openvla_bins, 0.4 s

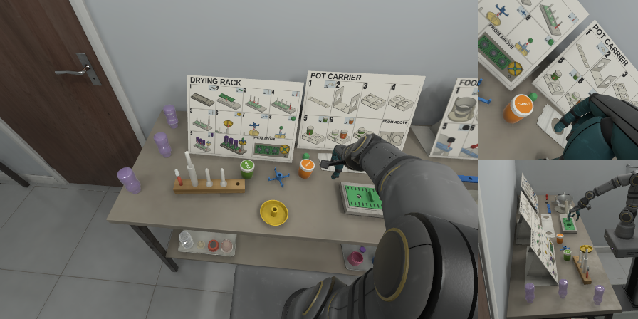R 278 28 648, 1 64 77, 21 -75 63, 25, tips 13 13 104, 12 65 105, 5 37 62. Base. Head 5 50. Camera 680, 0 -64 -77

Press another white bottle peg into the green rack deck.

63 123 134 128 121 117 81 128 128 128 128 128 128 128 128 128 128 128 128 128 128
